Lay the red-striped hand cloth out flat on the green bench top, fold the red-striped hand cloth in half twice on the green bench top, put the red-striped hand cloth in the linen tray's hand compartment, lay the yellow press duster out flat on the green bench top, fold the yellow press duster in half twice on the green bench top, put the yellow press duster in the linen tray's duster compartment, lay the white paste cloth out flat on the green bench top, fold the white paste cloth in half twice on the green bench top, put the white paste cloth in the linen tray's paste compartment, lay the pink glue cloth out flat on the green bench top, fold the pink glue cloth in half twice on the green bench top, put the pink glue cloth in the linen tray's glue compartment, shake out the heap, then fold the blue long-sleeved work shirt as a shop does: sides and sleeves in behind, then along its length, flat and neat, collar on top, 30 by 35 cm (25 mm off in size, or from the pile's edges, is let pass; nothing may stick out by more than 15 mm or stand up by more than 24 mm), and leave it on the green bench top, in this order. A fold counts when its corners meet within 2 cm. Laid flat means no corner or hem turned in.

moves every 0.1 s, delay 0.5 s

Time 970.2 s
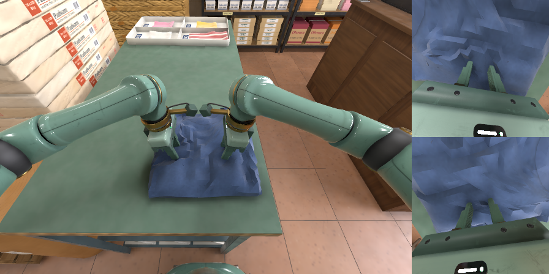C552 R518609320483598501501499600035e594569294 L482610322518598497498498400035e408569290 E500552

R495497471 L499494471e491499496
R495500465 L499498465
R495499464 L500499465
R494499464 L500499465
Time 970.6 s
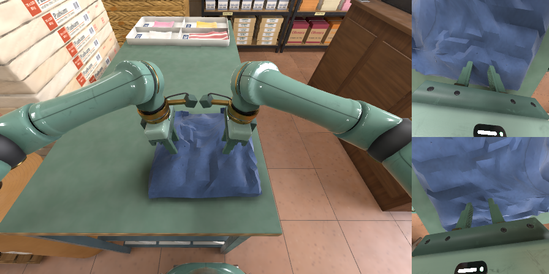C552 R518601320483598501501499600035e594563296 L482602322518598498498498400035e407563292 E500552

R495500466e498502500 L499501466
R497504479 L499506478
R499509492 L500510492
R500512500 L500512499
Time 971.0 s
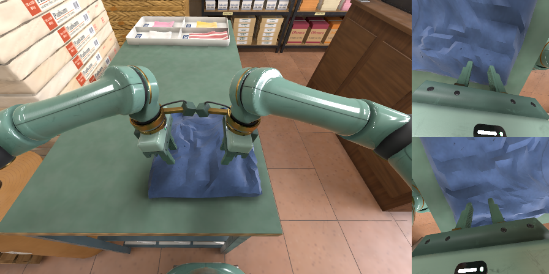C552 R516600308483598502501498600035e596562296 L482600310518598498498498400035e404562291 E500552

R501512500 L500513500
R500512500 L500513499
R500513500 L500513499e501513494
R500513500 L501512500
